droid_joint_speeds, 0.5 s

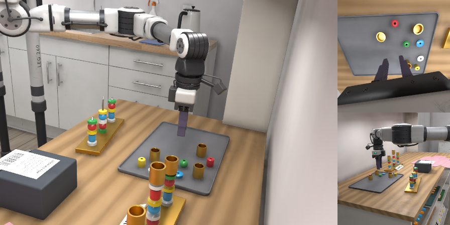R joints -51 92 92 84 88 89 123, 813 88 92, -1 0 -100, 39 -92 -1, 30. Torso joints 636. Base. Camera 1141 -587 436, -45 81 -37, 85 52 9

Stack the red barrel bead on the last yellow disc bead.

[0.45, -0.09, 0.05, -0.90, 0.02, -0.06, 0.45, 0.73, 0.000, 0.000, 0.000, 0.000]
